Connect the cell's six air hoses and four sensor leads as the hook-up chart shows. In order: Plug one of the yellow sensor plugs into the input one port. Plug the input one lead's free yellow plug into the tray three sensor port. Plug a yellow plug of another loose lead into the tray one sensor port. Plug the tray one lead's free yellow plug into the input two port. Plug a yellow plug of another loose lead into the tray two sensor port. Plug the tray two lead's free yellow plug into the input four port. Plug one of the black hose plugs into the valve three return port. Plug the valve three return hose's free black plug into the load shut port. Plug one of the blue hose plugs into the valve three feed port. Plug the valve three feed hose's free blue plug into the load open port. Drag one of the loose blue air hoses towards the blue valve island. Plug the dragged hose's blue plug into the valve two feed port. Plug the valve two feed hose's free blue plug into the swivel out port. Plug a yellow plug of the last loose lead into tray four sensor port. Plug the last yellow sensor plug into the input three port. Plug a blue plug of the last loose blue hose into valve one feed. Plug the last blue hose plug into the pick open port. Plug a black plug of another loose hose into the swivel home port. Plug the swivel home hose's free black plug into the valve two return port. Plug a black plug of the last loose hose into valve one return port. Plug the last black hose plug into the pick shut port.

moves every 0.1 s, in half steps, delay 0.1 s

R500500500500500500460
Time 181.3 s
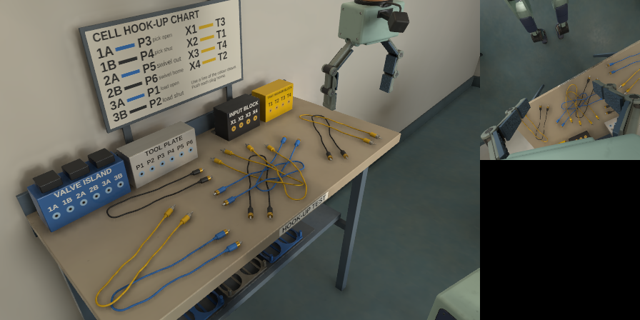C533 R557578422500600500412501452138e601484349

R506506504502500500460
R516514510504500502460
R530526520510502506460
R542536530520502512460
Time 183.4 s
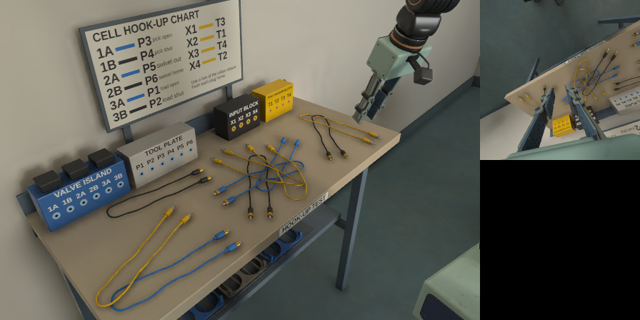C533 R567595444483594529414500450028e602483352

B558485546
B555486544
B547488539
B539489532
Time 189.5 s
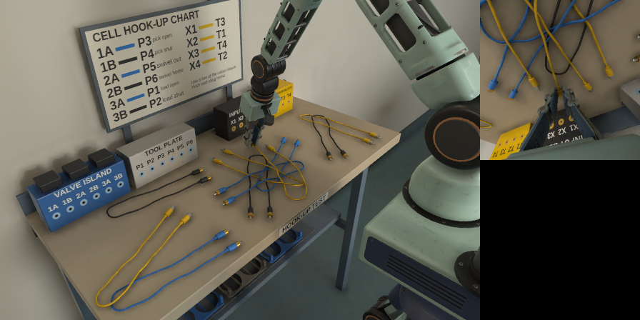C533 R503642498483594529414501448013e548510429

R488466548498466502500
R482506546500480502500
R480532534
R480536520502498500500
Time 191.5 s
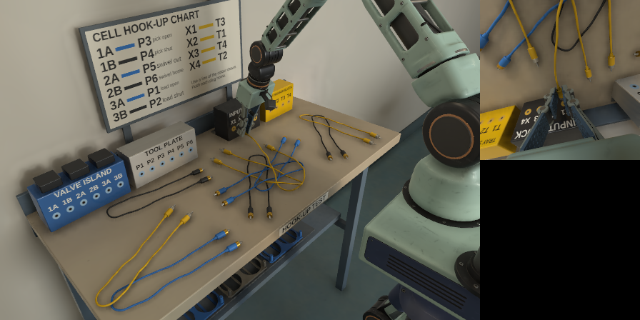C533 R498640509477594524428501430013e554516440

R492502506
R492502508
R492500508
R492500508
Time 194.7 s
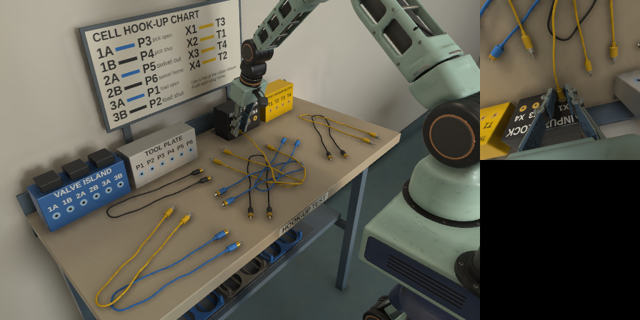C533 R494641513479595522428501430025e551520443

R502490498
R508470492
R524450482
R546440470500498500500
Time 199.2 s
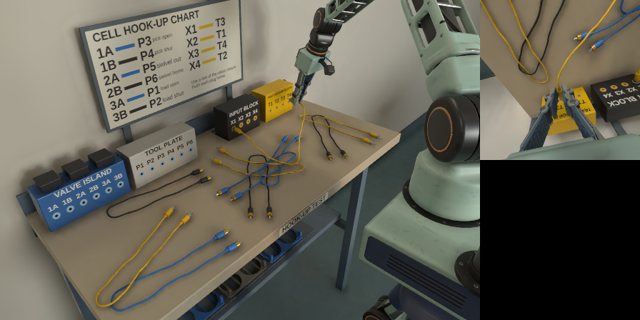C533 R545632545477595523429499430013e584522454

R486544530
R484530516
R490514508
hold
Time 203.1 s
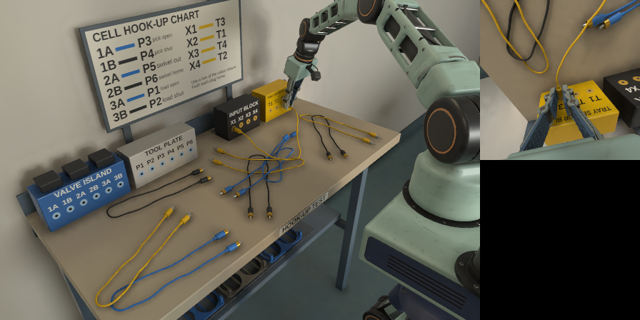C533 R539641557479596521428500430013e577542464

R502502498
hold
hold
hold
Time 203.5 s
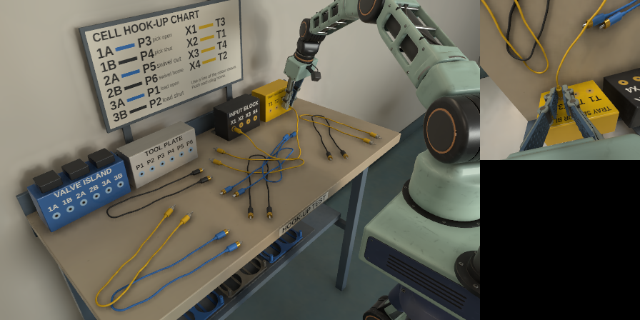C533 R539641556479595521428500430013e577541464

hold
hold
hold
hold
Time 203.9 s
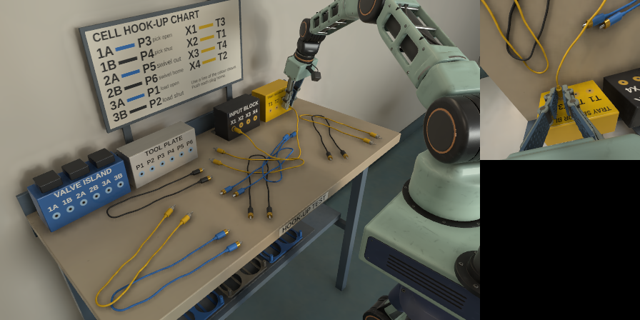C533 R539641556479595521428500430013e577541464

hold
hold
hold
hold
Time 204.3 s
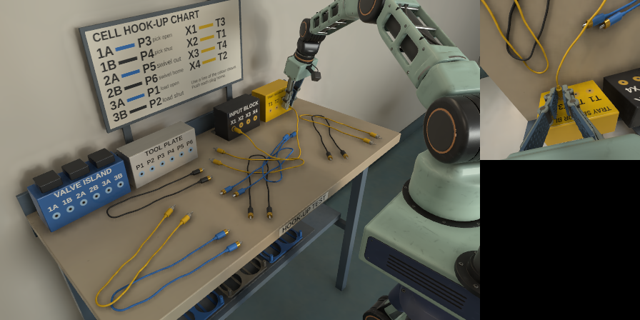C533 R539641556479595521428500430013e577541464

hold
hold
hold
hold
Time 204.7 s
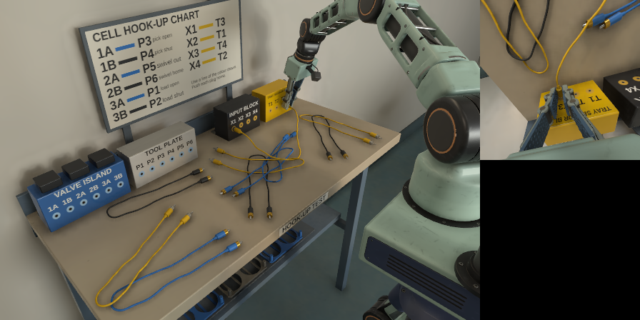C533 R539641556479595521428500430013e577541464

hold
hold
hold
hold
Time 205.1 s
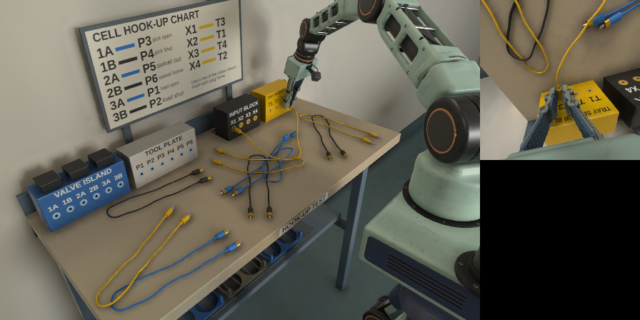C533 R539641556479595521428500430013e577541464

hold
hold
hold
R502502498498500500512
hold
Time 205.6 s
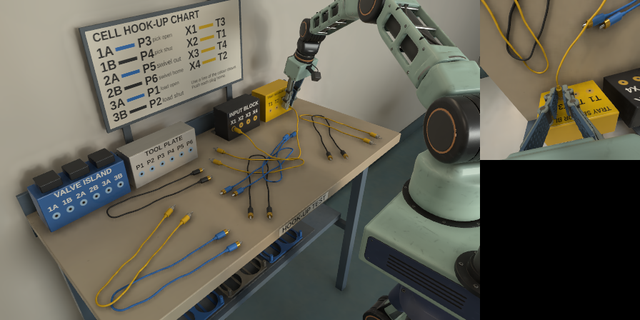C533 R539641556479595521428500430013e577541464

hold
hold
hold
R504486496
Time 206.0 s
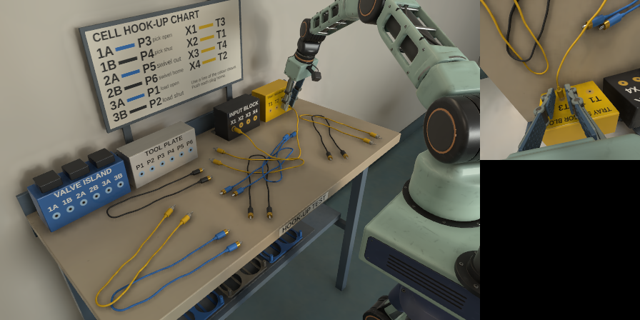C533 R539641556479596520428499430025e577542464

R506466490
R494448472
R474442450500498498503
R446454430500496498500
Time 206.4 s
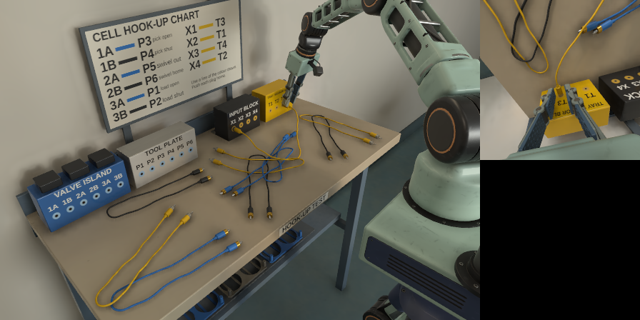C533 R539635553479595521428499430025e578535461

R424474414500494500500
R408492406500492502500
R406500408500492502500
R406502412500494500500
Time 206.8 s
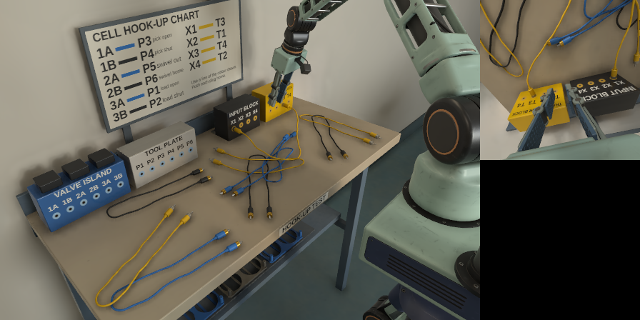C533 R523628535478595521431500427028e572520451

R404502412500494500500
R404502410500492502500
R406504410502492502500
R414506416502492502500
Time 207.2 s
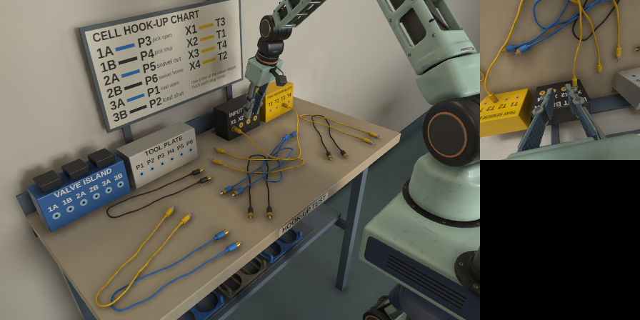C533 R502629516476595521435500424028e562514442

R418510422500492502500
R436518438
R450526452
R468530470500498500500
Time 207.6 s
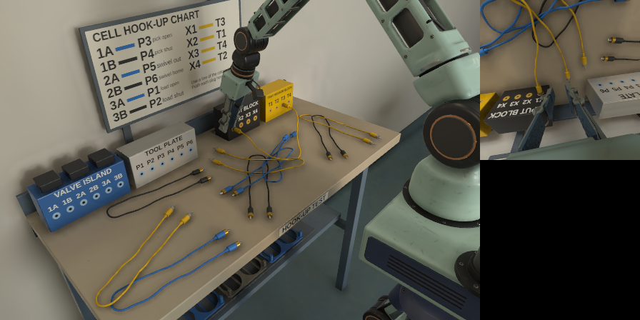C533 R485631499474594520439500421028e552512435

R486530488
R498518498
hold
hold
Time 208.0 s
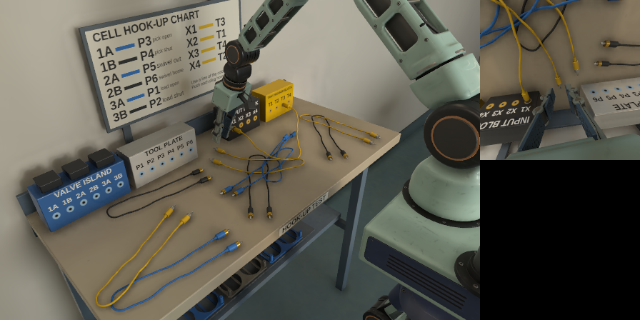C533 R481637496474594520440500420028e548514434

hold
R502516500500500500497
R502532498
R502546498500502500500
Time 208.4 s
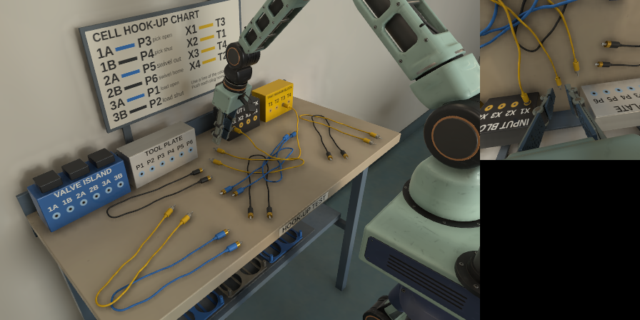C533 R481639495474594520440500420025e548515435

R502546500
R502540498
R500530500
R500516500
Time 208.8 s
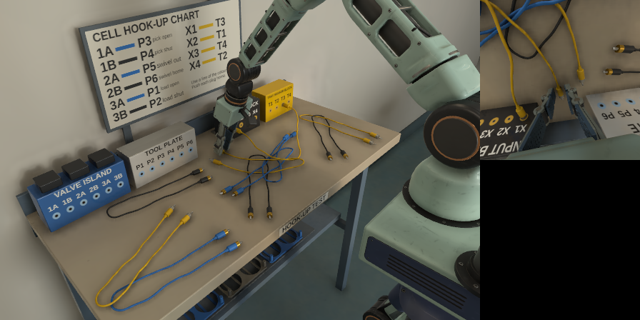C533 R481648495474594520439500421025e545520438

hold
R500506500500502500490
R500506500500502500490
R500506500500500500490
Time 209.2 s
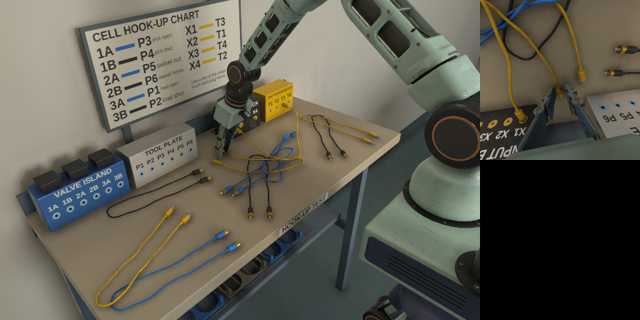C533 R481649495474594521438500421024e544521438

R500506500498500500480
hold
R500504500500500500500
hold
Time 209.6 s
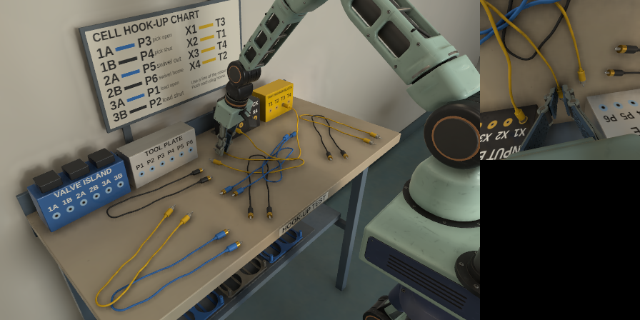C533 R481649495474594521438500421013e544521438

hold
hold
hold
hold
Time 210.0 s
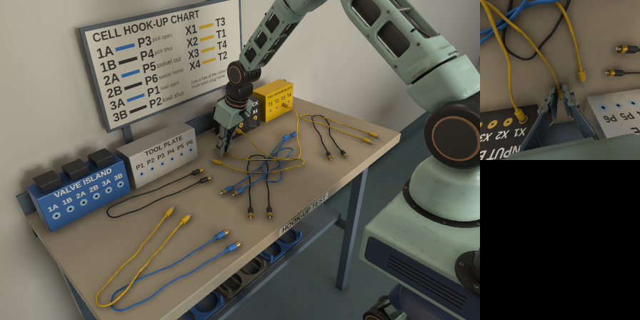C533 R481649495474594521439500421013e544521438

hold
R500484500
R504460500
R518430506
R538414512500502500500
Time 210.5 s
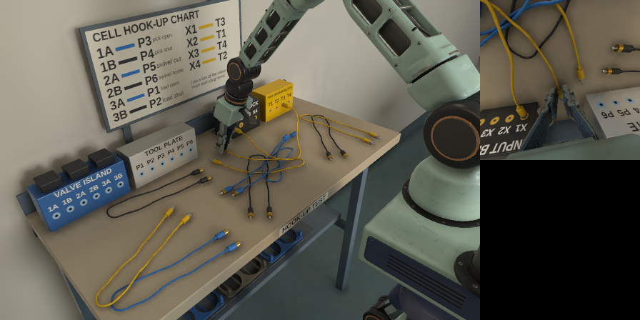C533 R481645495474594521439500421012e546518437

R568418518498504500500
R594426524498506500500
R612440534498508500500
R616454542498508500500
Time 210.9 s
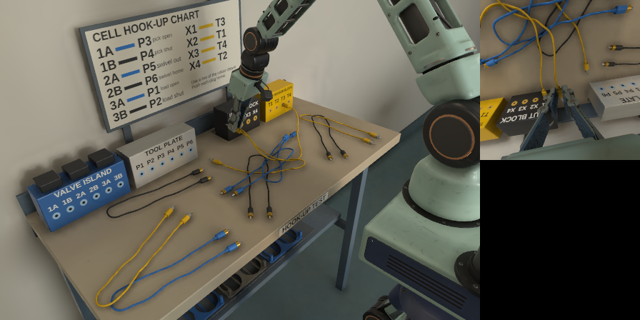C533 R495628499474594522436500423012e559506432

R612476558500508498500
R606494576500508498500
R590518592500508500500
R574536602500506500500
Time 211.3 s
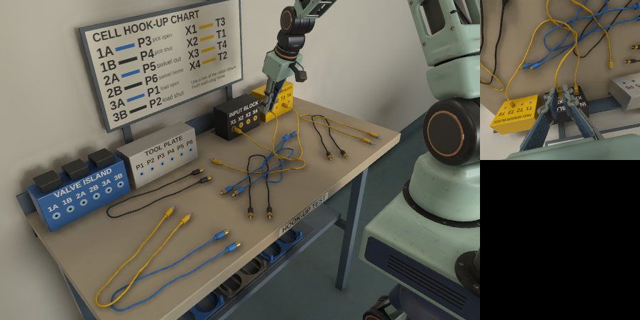C533 R520621511476594523432500427012e573503434

R554550598500506500500
R534554588
R514554568
R498552550
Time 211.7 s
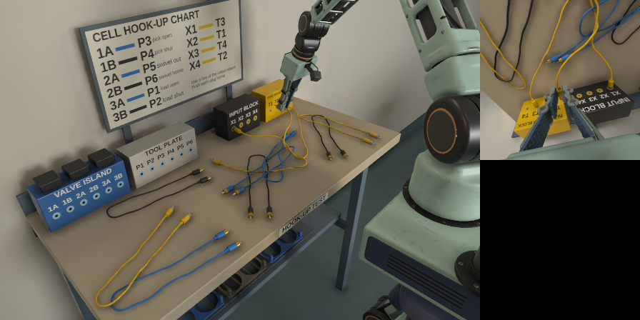C533 R532631532476595522429499430012e578516449

R488542530
R486530516
R490514508
hold
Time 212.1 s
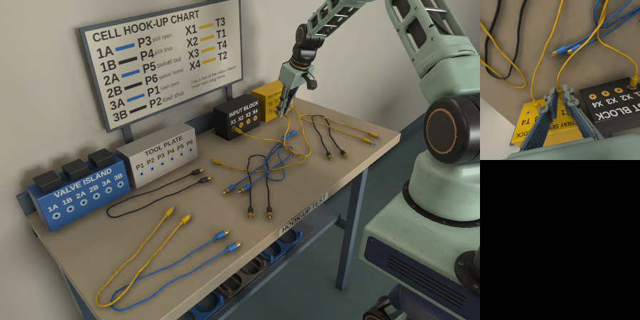C533 R531640539476594523429499430012e576526456

R500500500
hold
hold
hold
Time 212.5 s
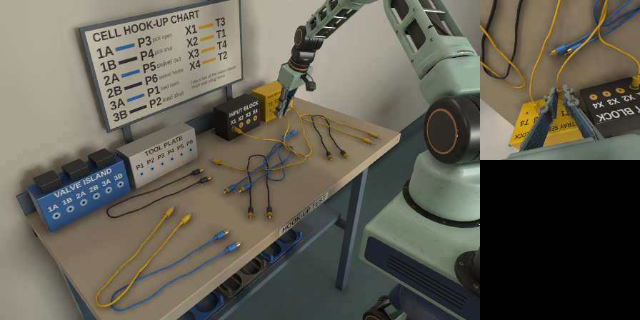C533 R531641540476594524429500430012e576526456

hold
hold
hold
hold
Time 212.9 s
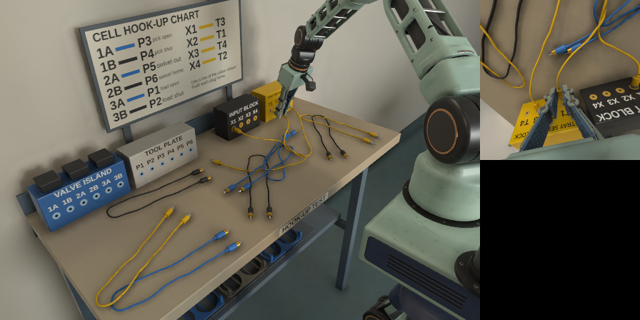C533 R531641540476594523429499430012e576526456

hold
hold
hold
R498498504
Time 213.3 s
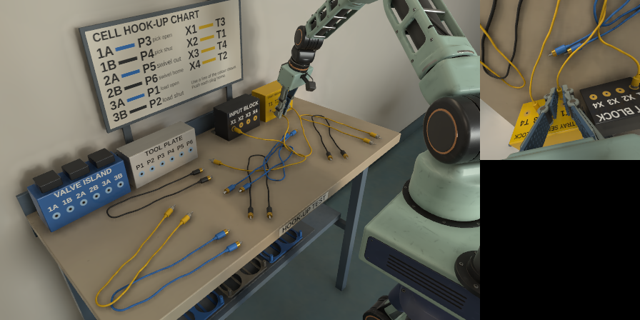C533 R531641540476594523429499430012e576526456

R494496508
R492498510
R492500510
R492500508
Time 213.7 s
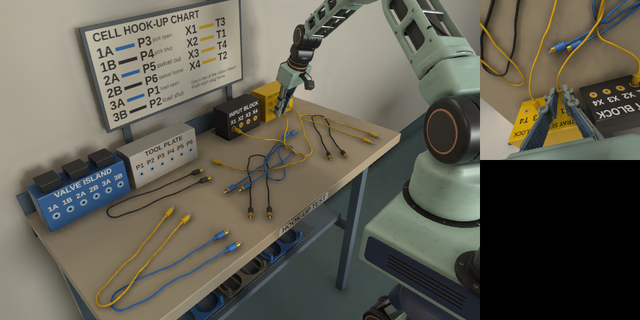C533 R530640541476594523429499430012e575527456

R492500508
R490500510
R490500510
R488500512
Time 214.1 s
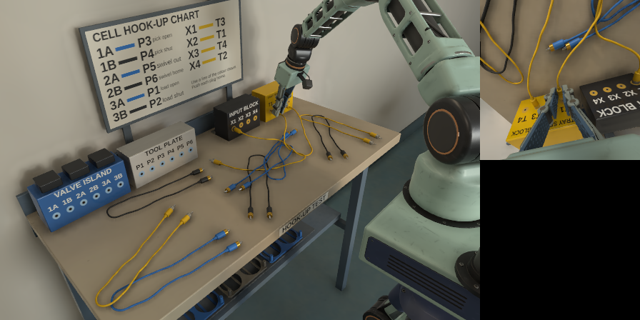C533 R529641543477595523429499430012e574529457

R488498512
R486498514
R484498516
R482498518
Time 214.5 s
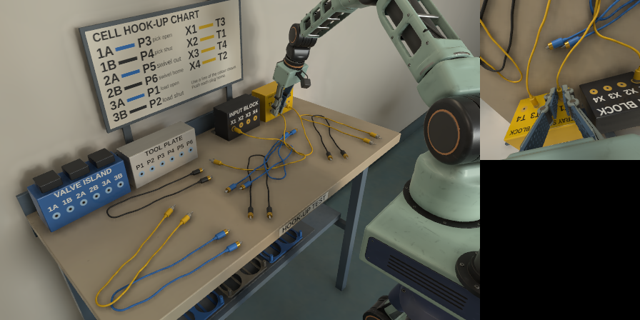C533 R528641543477595522429499430012e573531458

R482498518
R484498516
R482498518
R480498520
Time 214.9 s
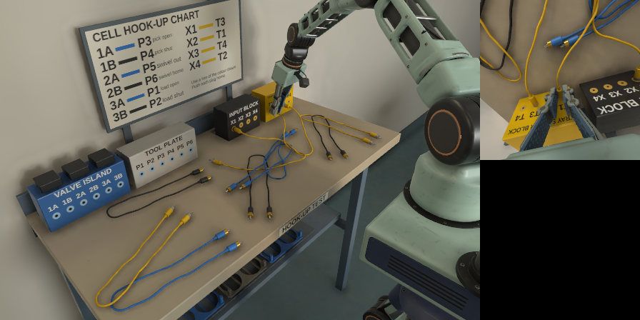C533 R527641544478595521429499430012e572532458

R478498522
R478498524
R478498524
R478498522
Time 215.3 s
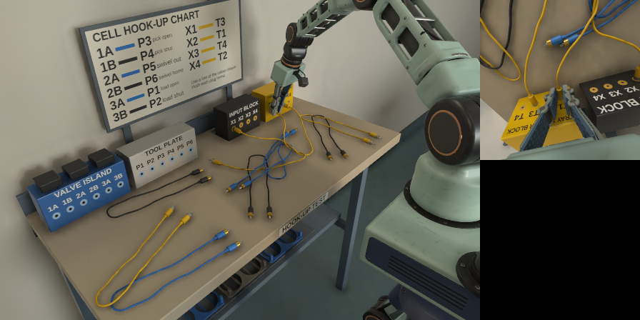C533 R526641545478595521429499430013e571533459

R478498524
R498504502500500500500
hold
hold
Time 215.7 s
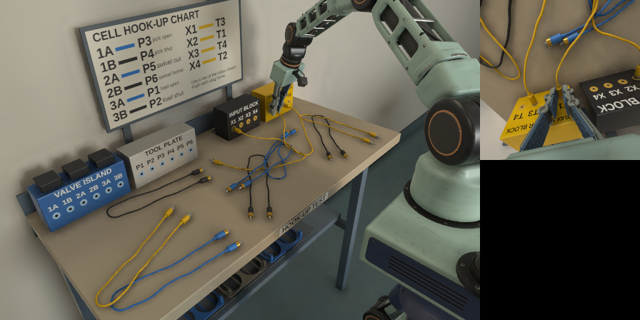C533 R526641545479596520429499430013e571534459

hold
hold
hold
R500504500
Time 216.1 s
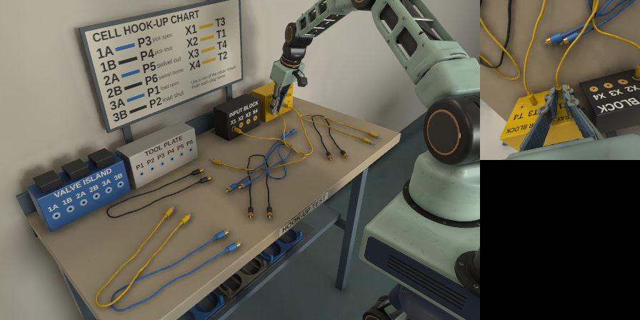C533 R526641545478595521429499430013e571533459

hold
hold
hold
hold
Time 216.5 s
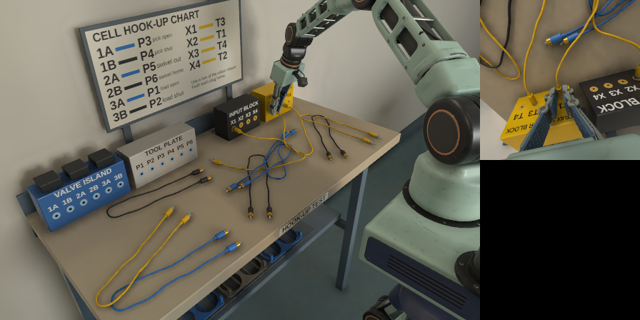C533 R526641545478595521429499430013e571533459

hold
hold
hold
hold
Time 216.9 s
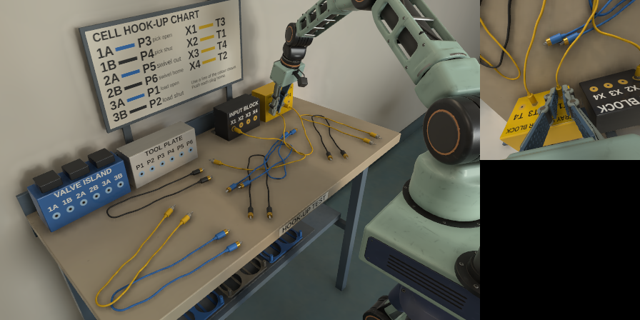C533 R526641545478595521429499430013e571533459

hold
hold
hold
hold
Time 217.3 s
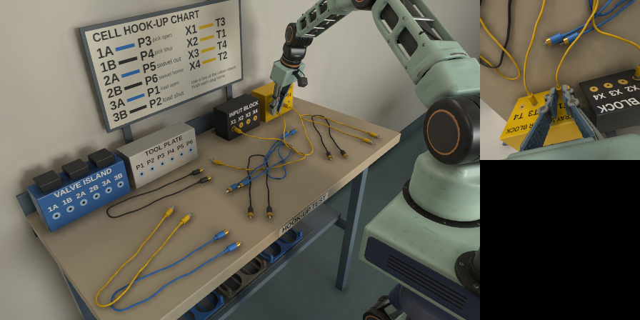C533 R526641545478595521429499430013e571533459

hold
hold
hold
hold
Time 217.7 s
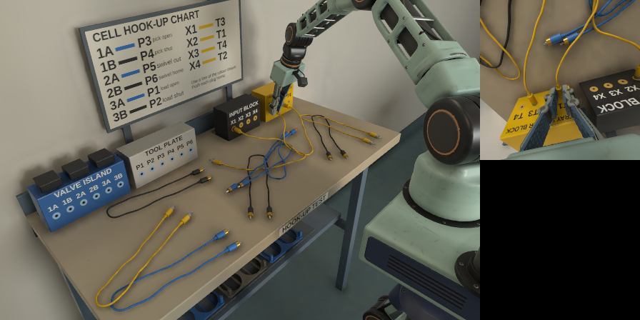C533 R526641545478595521429499430013e571533459

hold
hold
hold
hold
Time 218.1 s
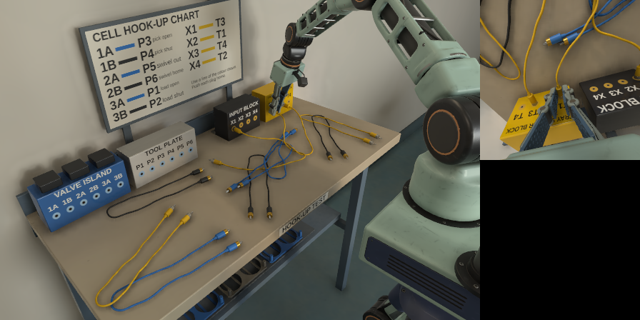C533 R526641545478595521429499430013e571533459

hold
hold
hold
hold
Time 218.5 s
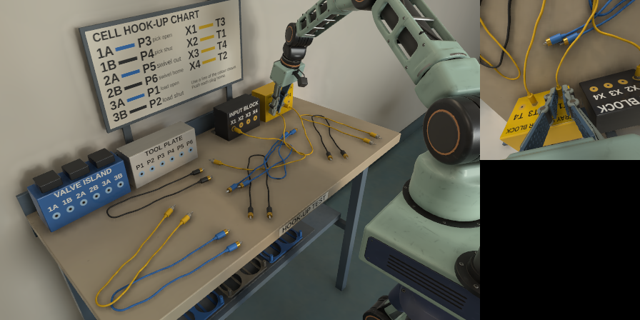C533 R526641545478595521429499430013e571533459

hold
hold
R502504500500500500512
hold
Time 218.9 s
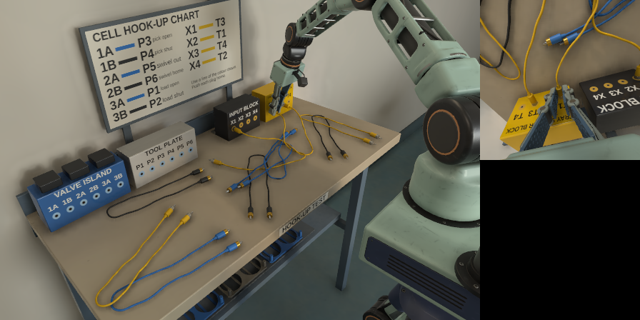C533 R526641545478595521429499430013e571533459

hold
hold
R500496498
R504480494
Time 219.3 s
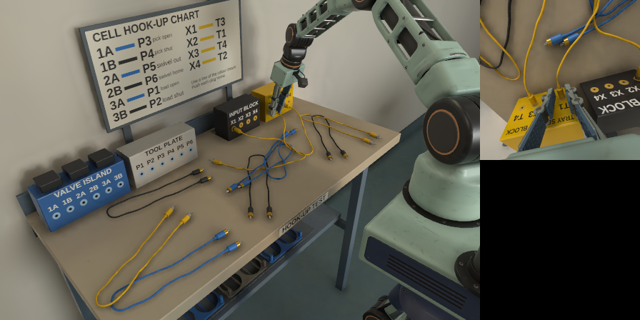C533 R526641545478595521429499430025e571533459

R504462486
R494446466500498500500
R478446442498496500503
R452458418500492500500
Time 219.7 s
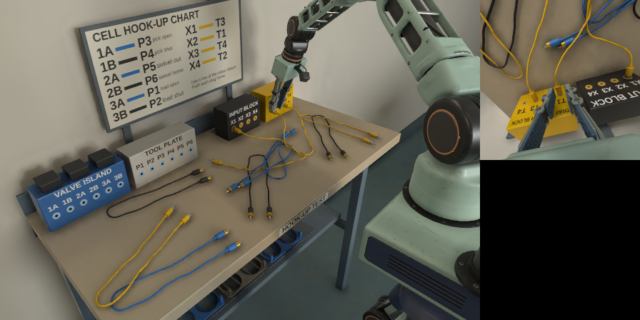C533 R526634541478595521429499430025e572526455

R434478404500488500500
R422494398500484500500
R422500400500484500500
R422502402500484500500
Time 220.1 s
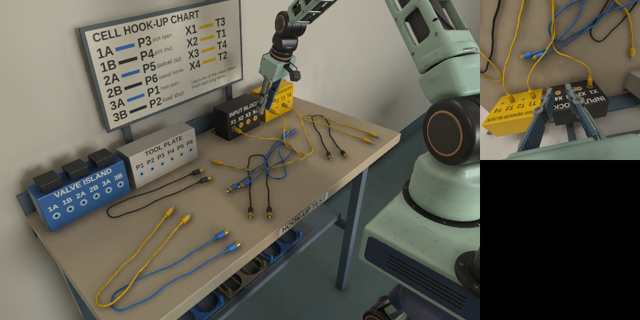C533 R513628522476595520435499424028e568514445

R422502402500484500500
R422504402500484502500
R424506406500486502500
R428508410500486502500
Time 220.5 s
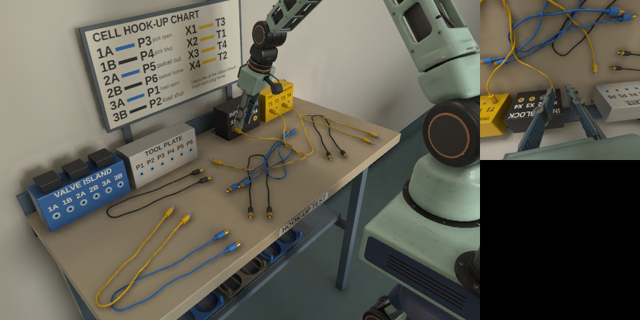C533 R496629500473595518445500417028e561508436

R438512420500488502500
R452518438500490500500
R466526456500494500500
R480530476
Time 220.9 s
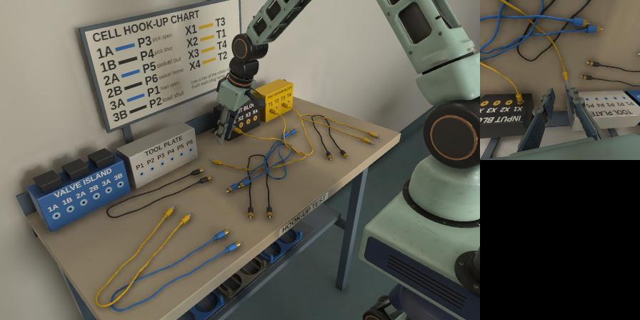C533 R482631483471594516453500412028e553507430

R492528490
R500516498
hold
hold
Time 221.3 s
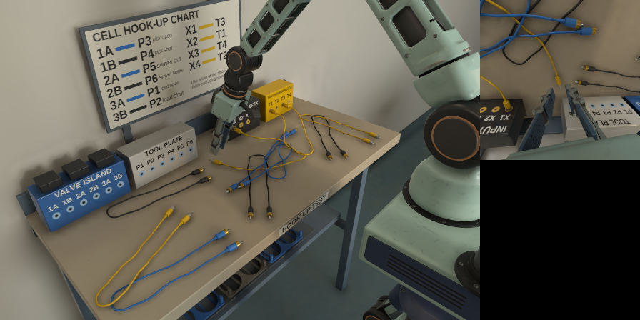C533 R479637480471594516453500412028e550509430

hold
R500514500500502500497
R500530500500504500497
R502544500500504500497
